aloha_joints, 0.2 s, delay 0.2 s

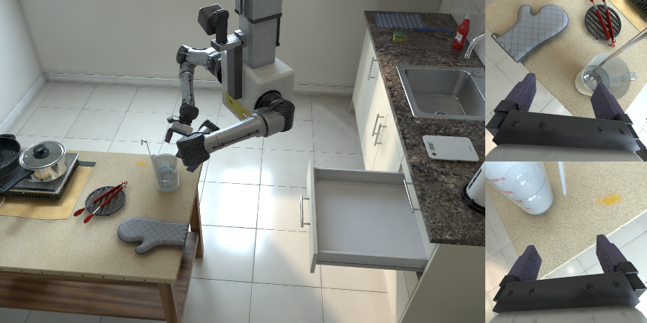R joints -8 74 -51 137 -14 -38 -113, 291 -264 850, 65 35 -67, 47 -88 0, 94. L joints 91 4 -122 133 -143 99 -41, 358 0 962, 71 1 -71, 2 -100 0, 94. Torso joints 377. Base. Camera 883 1320 2231, -39 -63 -67, -85 52 0
[1.595, 0.063, -2.132, 2.315, -2.496, 1.736, -0.723, 1.00, -0.137, 1.285, -0.883, 2.399, -0.250, -0.667, -1.974, 1.00, 0.377, 0.000, 0.000, 0.000]

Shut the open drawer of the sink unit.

[1.591, 0.062, -2.135, 2.321, -2.497, 1.741, -0.718, 1.00, -0.142, 1.282, -0.885, 2.402, -0.256, -0.670, -1.973, 1.00, 0.377, -0.006, 0.005, 0.018]
